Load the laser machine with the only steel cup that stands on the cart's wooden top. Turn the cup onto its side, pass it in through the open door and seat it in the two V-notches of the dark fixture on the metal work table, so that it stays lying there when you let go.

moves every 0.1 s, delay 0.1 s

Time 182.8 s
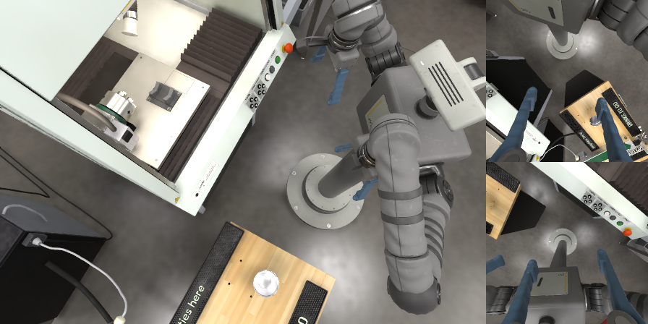C574 R555686365500600500475500597124e567656440 L571700303500600500526500403124e590675232

hold
L497503493501498500500e506502493
L494507483503494500500e517506483
L489512470506489499500e528513471
L486517460509484499500e531524463
L484520456511481499500
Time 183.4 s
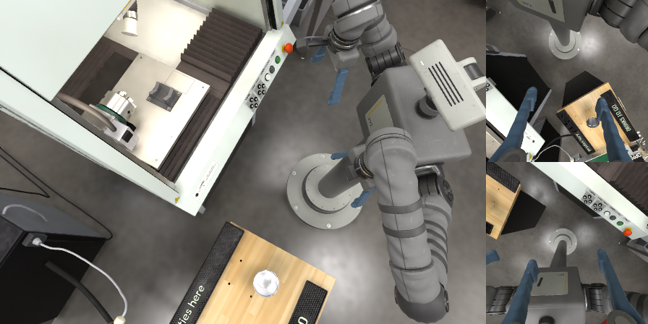C574 R555686365500600500475500597124e567656440 L568702297501600504533504406124e594676227

L484522456511479499500
L486522458511479499500
L487521460511479499500
L488521462511479499500
L488520464512478499500
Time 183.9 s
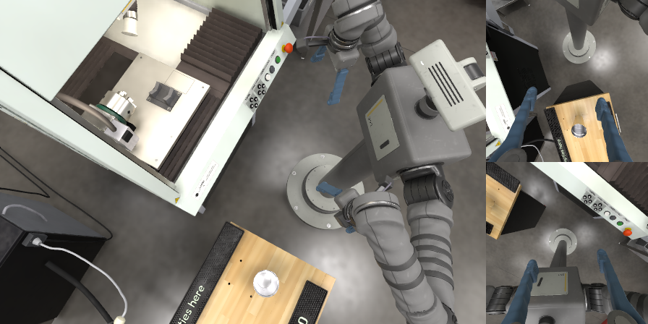C574 R555686365500600500475500597124e567656440 L561712278498597522561519423124e608694210

L489520465511478499500
L489520466511478499500
L489520468511479499500
L489520469512479499500
L490519470512479499500
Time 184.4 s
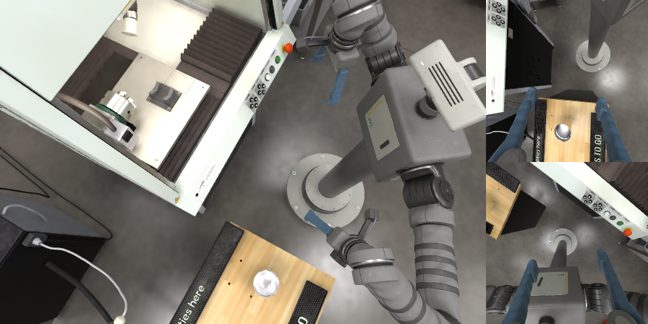C574 R555686365500600500475500597124e567656440 L557720264491593537582528450124e620708203

L490519470511478499500
L490519470511478499500
L490520471511478499500
L490520472512478499500
L490520472512479499500
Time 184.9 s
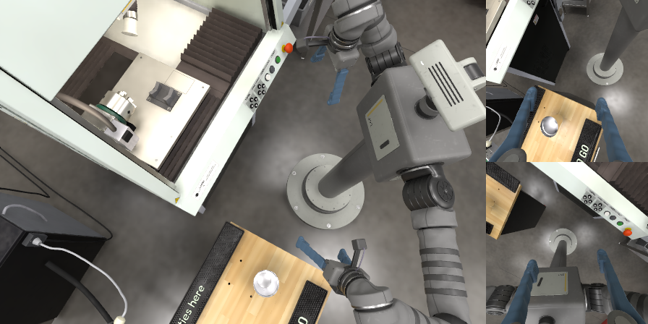C574 R555686365500600500475500597124e567656440 L553728253481586546592532479124e631716201

L490519473512479499500
L490520473511479499500
L490520473511478499500
L490520474511478498500
L490520474512478499500
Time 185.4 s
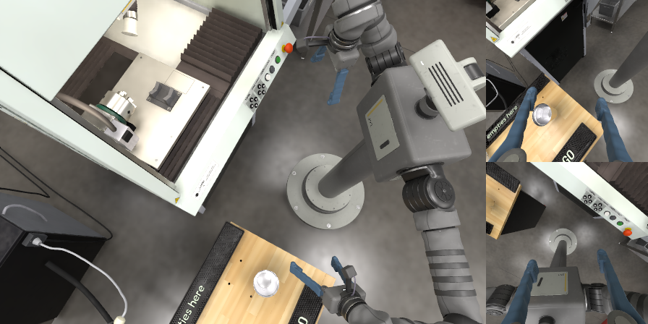C574 R555686365500600500475500597124e567656440 L548737241466578553594530517124e645723200

L490520475512478499500
L490521475512478499500
L489521475512479499500
L489522476511479499500
L489522476511478499500
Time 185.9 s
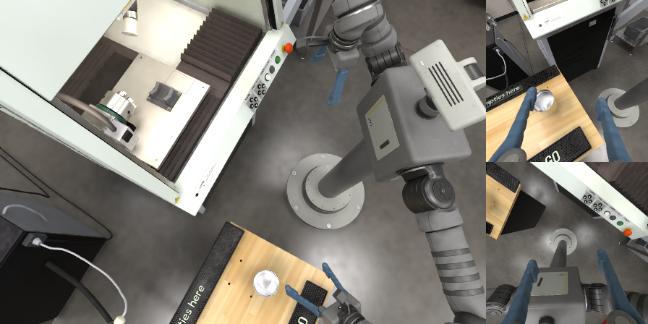C574 R555686365500600500475500597124e567656440 L544745231451570553585522549124e655726202

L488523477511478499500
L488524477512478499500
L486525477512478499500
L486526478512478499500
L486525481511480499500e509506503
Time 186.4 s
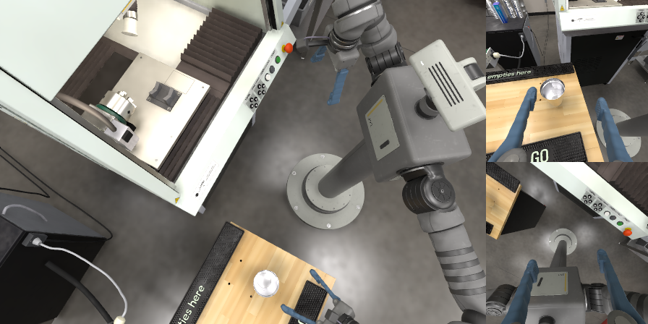C574 R555686365500600500475500597124e567656440 L538755222437562547565510575124e661727203

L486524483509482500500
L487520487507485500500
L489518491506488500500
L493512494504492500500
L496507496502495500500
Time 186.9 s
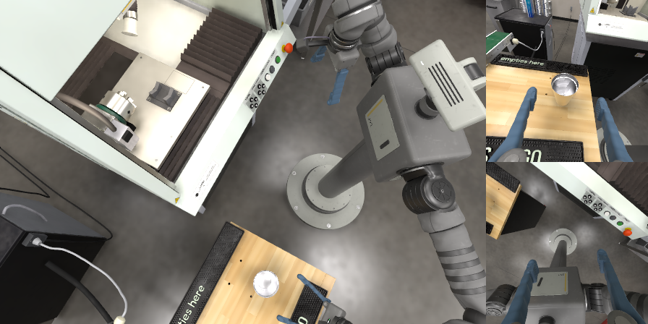C574 R555686365500600500475500597124e567656440 L533763217429558539549500587124e662728204

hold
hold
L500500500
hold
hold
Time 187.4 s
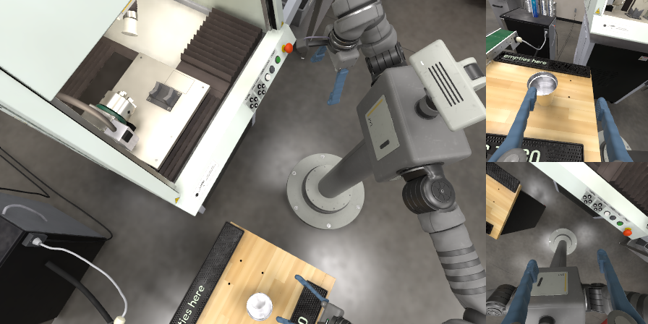C574 R555686365500600500475500597124e567656440 L533764216428558538547500588124e663728204

L492502489500498500500
L484504478500496500500
L480505471500495500500
L481504472500495500500
L485503477
L489502483500497500500
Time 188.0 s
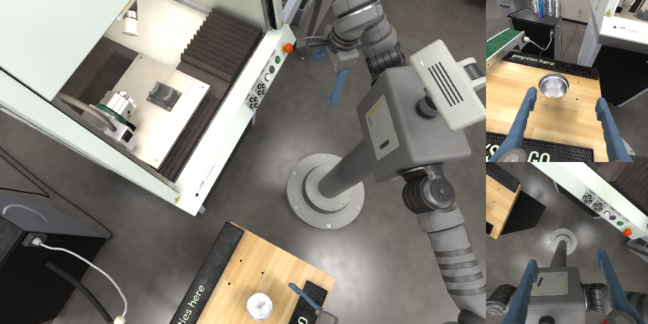C574 R555686365500600500475500597124e567656440 L527765208426558535543500590124e658728202

L493502490
hold
hold
hold
hold
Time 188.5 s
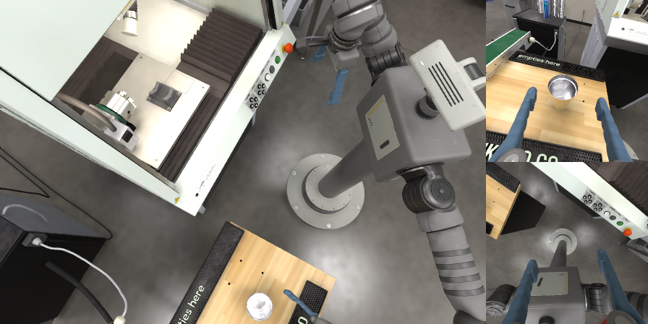C574 R555686365500600500475500597124e567656440 L524766204426558533541500591124e654727202

L492510499
L483521499
L474534501500499500500
L470541504
L471541506
L474538507499499500500
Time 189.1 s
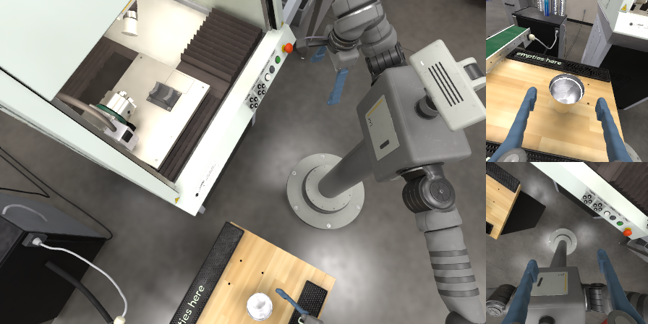C574 R555686365500600500475500597124e567656440 L518775204426558533540499592124e647727201

L479531506
L484525505
L488518504
L492512503
L495507502
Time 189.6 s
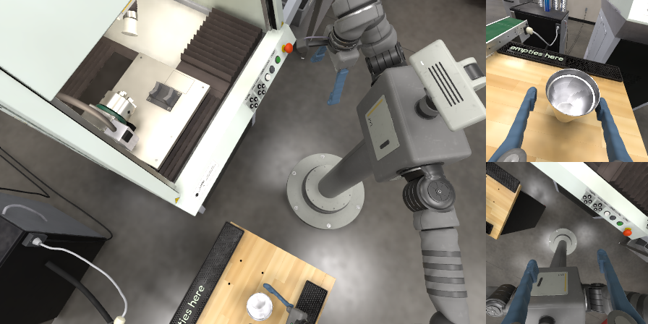C574 R555686365500600500474500597124e567656440 L509788207425558532540500592124e637727200

hold
hold
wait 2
L500500500500500500460
L500500500500500500460
L500500500500500500460
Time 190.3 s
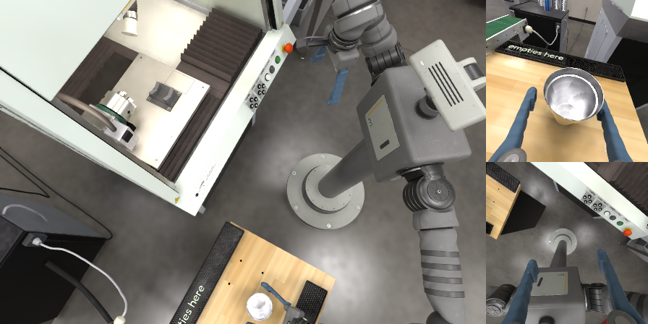C574 R555686365500600500475500597124e567656440 L508789207425558532540500592124e636728200

hold
L500500500500500500460
L500500500500500500460
L500500500500500500490
L500500500500500500490
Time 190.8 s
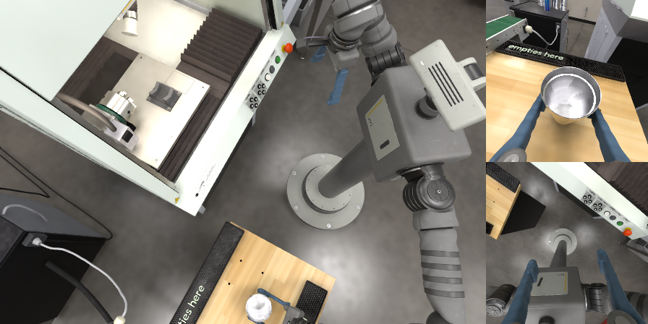C574 R555686365500600500475500597124e567656440 L508790207425558532540500592074e636728200

L500495500500500500490
L500486501
L500474506
L499462513501500499500
L498456522503501496500
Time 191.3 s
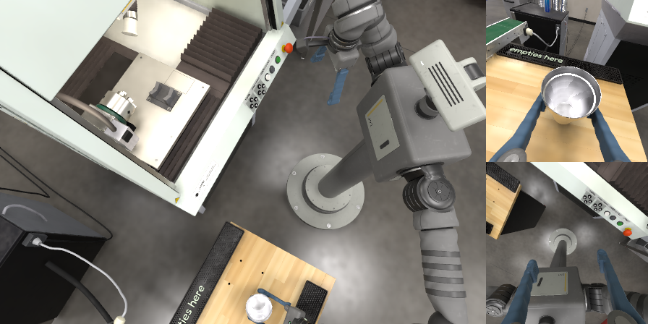C574 R555686365500600500475500597124e567656440 L508783209425558532539500592073e637727200

L497455529504502492500
L497458535506503489500
L496461541507503487500
L496467541507503488500e478487501
L497473538506503489500
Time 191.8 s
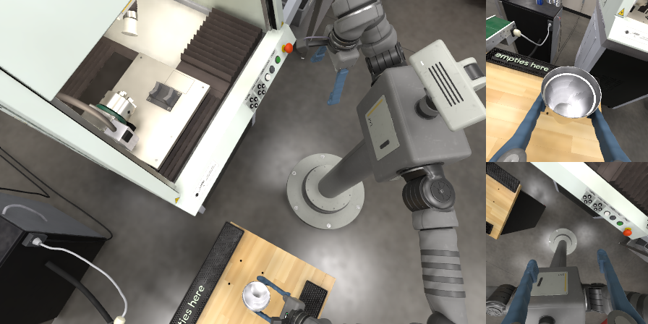C574 R555686365500600500475500597124e567656440 L506766223435565539541487590073e632724200

L498482528504502492500
L499490517
hold
hold
hold
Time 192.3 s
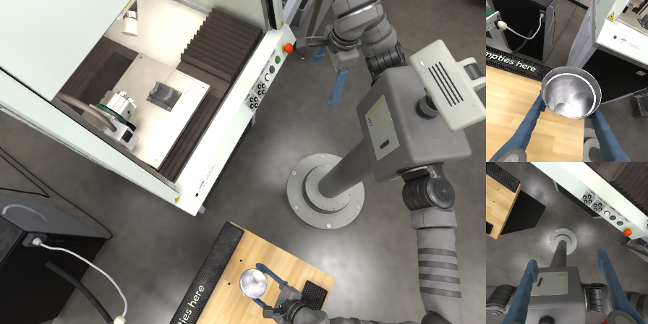C574 R555686365500600500474500597124e567656440 L506761230441568542542481589073e628721200

hold
R499508494500500502478 L499494511502501497500
R497517488499500505500 L498488523504502493500
R493528480498499509500 L496481540506503488500
R489534474498498513500 L495477551508504485500
R486536471497498516500 L495475559509504483500
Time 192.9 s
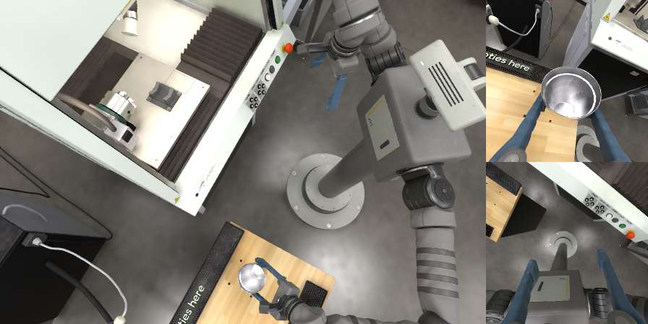C574 R554691361494600499474499597108e563660438 L505757239448571547542473587073e621718202

R484534471497498518500 L495475562509504482500e456477513
R482530474496498518500 L496476564509504482500e455477516
R481526477496498519500 L496477565510505482500e455478519
R480523478496498519500 L496478565510505482500
R480520479496498519500 L495479565510505483500
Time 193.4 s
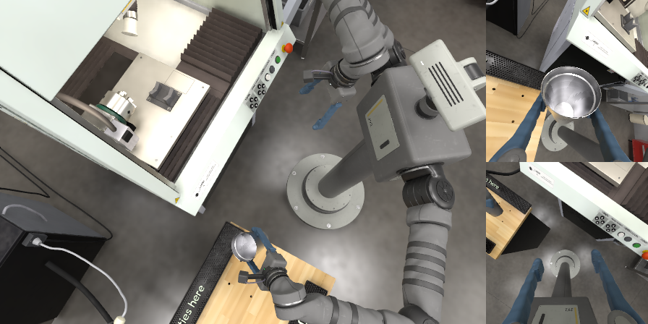C574 R546705350469595495472496596102e557663433 L503747265469575559537452580073e602709208

R480518481496498519500 L495479566510504483500
R479516482496498519500 L495480566510504483500
R479515483497498519500 L496480566510504482500
R479513484497498518500 L496481565510504482500
R478512485497498518500 L496481566509504483500e458491536
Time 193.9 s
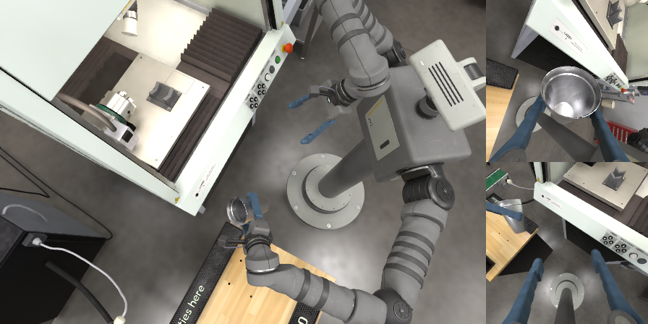C574 R539711343447584491472493596102e555664430 L502740289490571569528435571073e587705218

R478510486496498519500 L496480566509504483500e460493538
R477509487496497519500 L497480566509504483500e461495540
R478508489497497519500 L497479564510504484500e463499541
R479506491497498517500 L498480559509503485500
R482504493498498515500 L498482551508503488500
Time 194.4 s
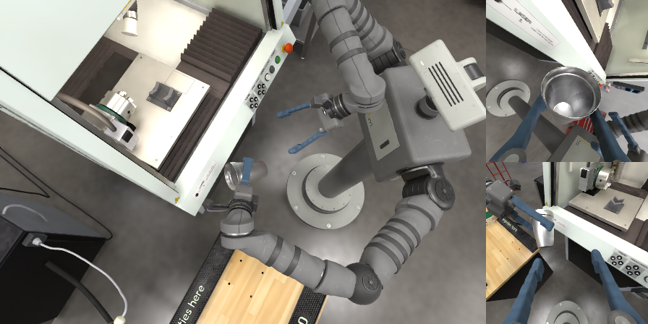C574 R528716337425565485471489595102e554665426 L500731319513561578512421559073e567702237

R485502495498498512500 L499484540506502490500
R488501498498499509500 L499488530504502493500
R492500499 L500493518
L500496509
R499499500500500501500
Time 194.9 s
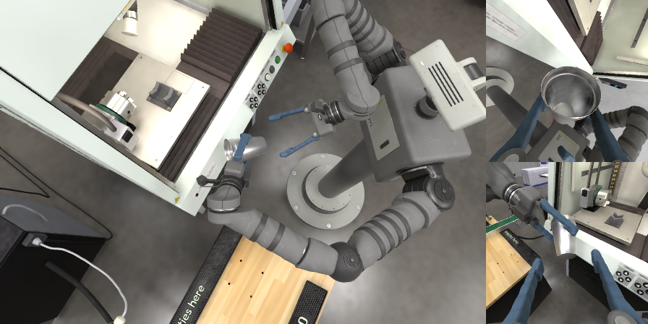C574 R523717336417553483472487595102e553665425 L500726333522553582504416554073e561703246

R500500500
hold
hold
R491505498
R482511496e489512498
R473517495e485518497
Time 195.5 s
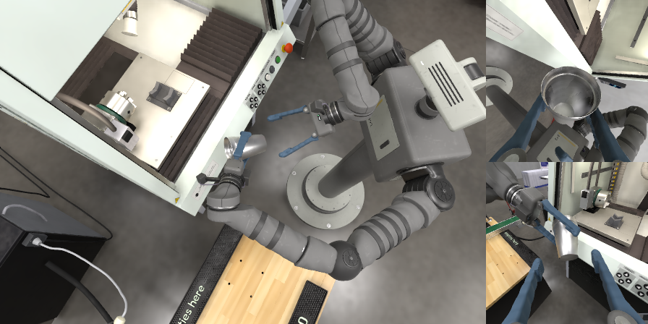C574 R522717336417553483472487595102e553665425 L500725333522553582504416554073e561703246

R468520494
R469519494
R471518494
R476514495
R481512496500501500500
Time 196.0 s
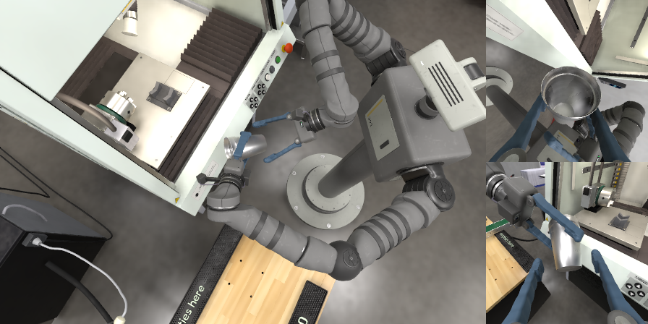C574 R509725333417553483472487595102e547673424 L500726333522553582504416554073e561703246

R486508497
R491506498
R495504499
hold
hold
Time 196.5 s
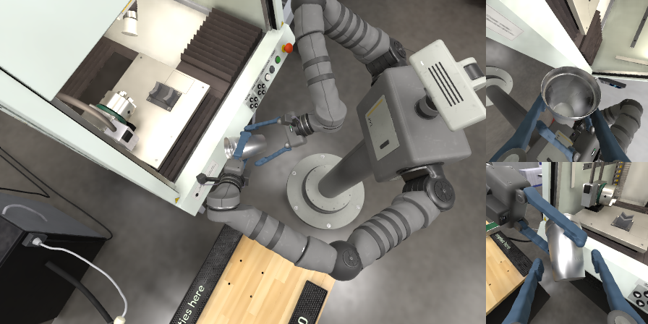C574 R504728332417553484473487595102e545675423 L500725333522553582504416554073e561703246

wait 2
R500500500500500500460
R500500500500500500460
R500500500500500500460
R500499500500500500460
R500499500500500500460
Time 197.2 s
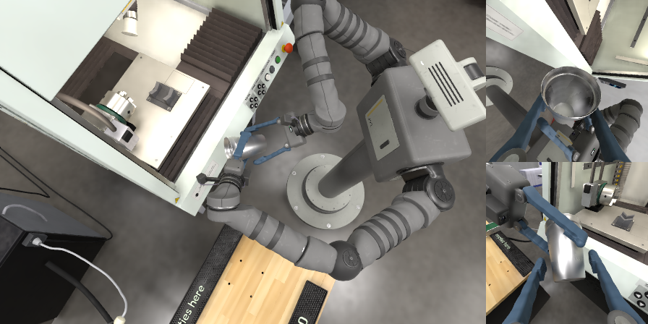C574 R504728332417553484473487595066e545675423 L500726333522553582504416554073e561703246

R500500500500499500490
R500500500500499500490
R500500499500500500490
L500500500501500500500
hold
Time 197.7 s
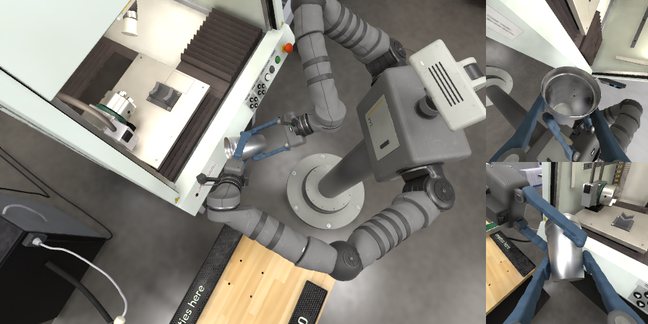C574 R504728332417553484473486595064e545675423 L500725333522553582504416554073e561703246

R500500500 L500500501
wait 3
L500500501500500500540
L500500501500500500540
L500500501500500500540
L500500500500500500540
L500500500500500500540
L500500500500500500539
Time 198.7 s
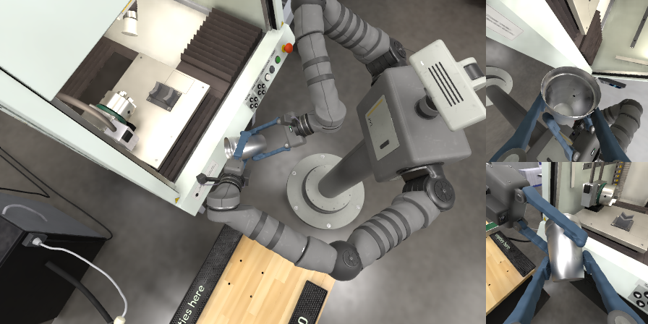C574 R504728332417553484473486595064e545675423 L500725333522553582504416554097e561703246

hold
hold
hold
hold
hold
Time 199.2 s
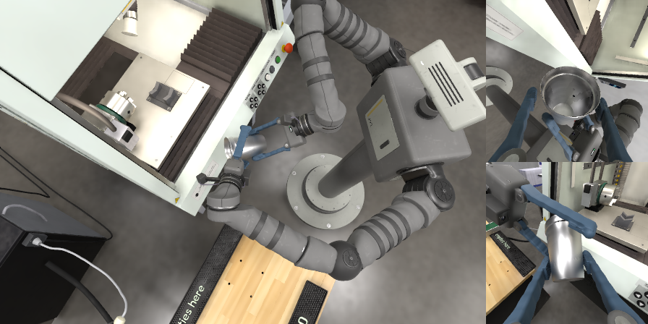C574 R504728332417553484473487595064e545675423 L500725333522553582504416554123e561703246

hold
R499499502 L499497495
R498498506499501500500 L496491485
R495497513499503499500 L493482472
R490495522498507498500 L490474460
R481493531497511497500 L488470454
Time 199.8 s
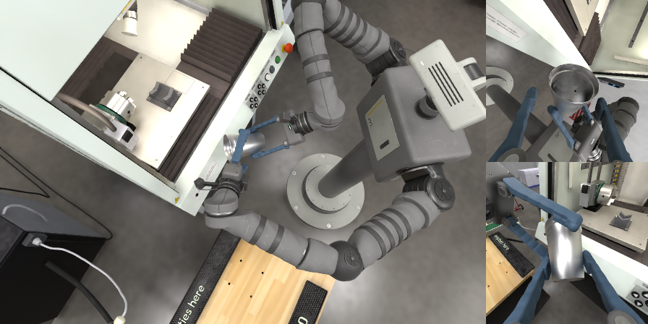C574 R503727336417554486476488596064e546675426 L498721326522553582504416554123e562701246

R470490539496516495500e503502520 L489471455
R461487543496520494500e502503518 L490475462
R455487544496521494500 L493481471
R451487542496522494500 L495486480500500500500
R449488540496522494500
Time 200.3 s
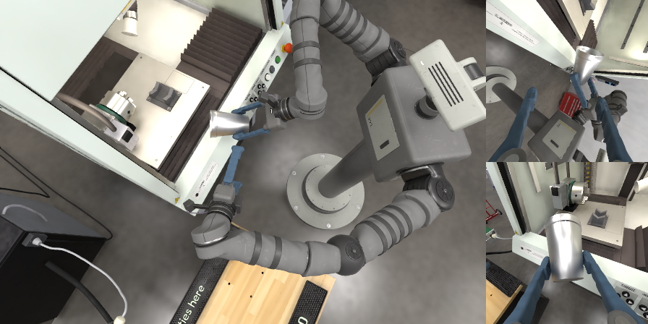C574 R487723352420560504500495600064e546676433 L494711311522553582504416553123e561696250

R446489538495522495500
R445490537495521495500
R443492536496520495500
R443493535496519495500
R442496534497517496500e488512480
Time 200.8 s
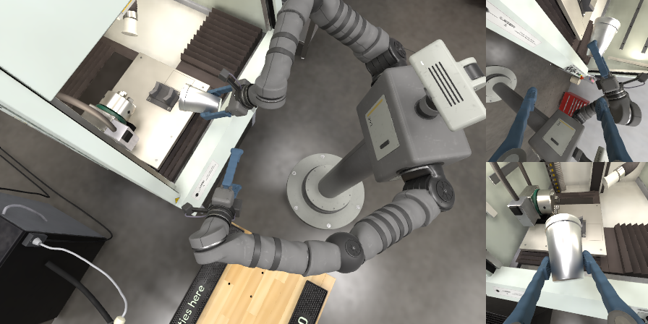C574 R467719366429567521527499596064e545677431 L494710310522553582504416553123e560696251

R441498533497516497500e487516477
R444500531497513498500
R449502527498510499500
R458504522499506500500
R467505517
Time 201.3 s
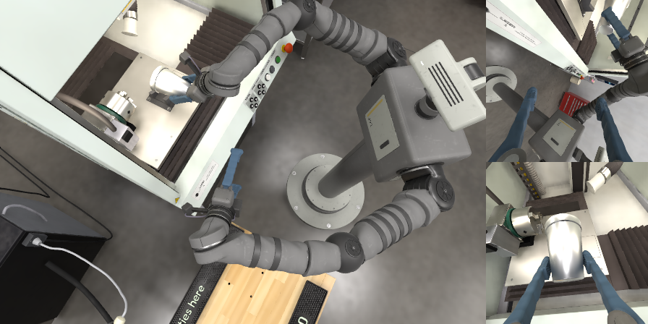C574 R443719380439573531547502588064e539684419 L494710310522553582504416554123e560696251

R478504511
R488502505
hold
hold
hold
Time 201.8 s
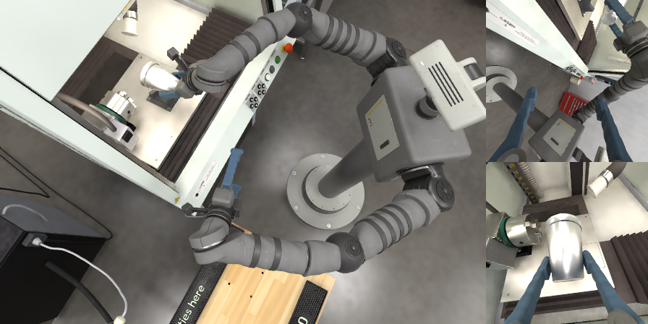C574 R437720383438572532548502588064e538686418 L494710310522553582504416553123e560696251

hold
R492504504
R484510508
R478519511500499500500
R478526512
R482529510
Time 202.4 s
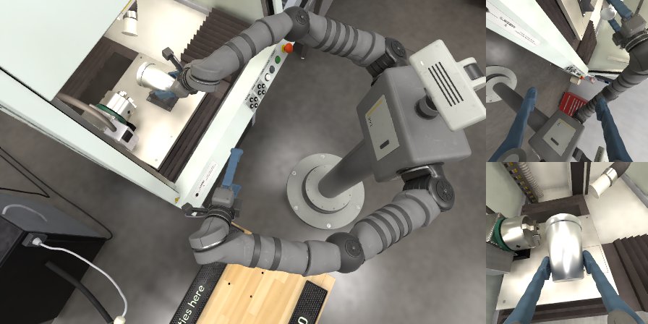C574 R431725386439572531547502588064e536691416 L494710310522553582504416553123e560696251

R487528507
R492524504
R496519502
R498514501
R499509501
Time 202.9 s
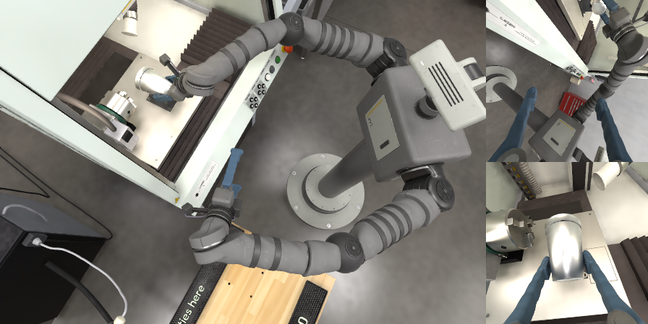C574 R428734388438572531547502588064e534695417 L494710310522553582504416553123e560696251

R500505500
R500503500
hold
R500501500
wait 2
R500501500500500499540
R500501500500500500540
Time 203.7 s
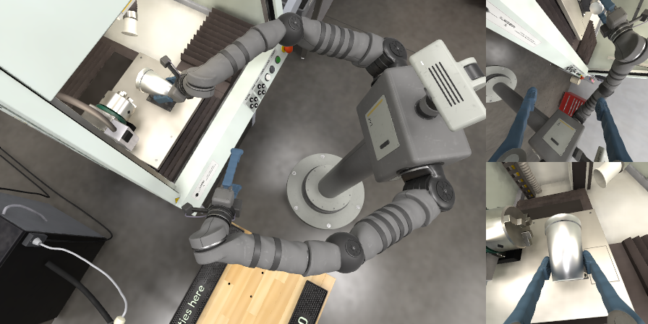C574 R427736388438572531547502588064e534697418 L494710310522553582504416553123e560696251

R500501500500500500540
R500500500500500500540
R500499500500500500518
hold
R502497499
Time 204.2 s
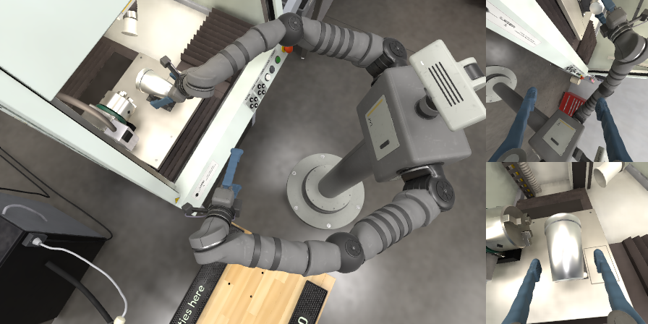C574 R427736388438572531547502588111e534697418 L494710310522553582504416553123e560696251

R507492497
R514485493
R523478489
R531471483
R539467480e511474505
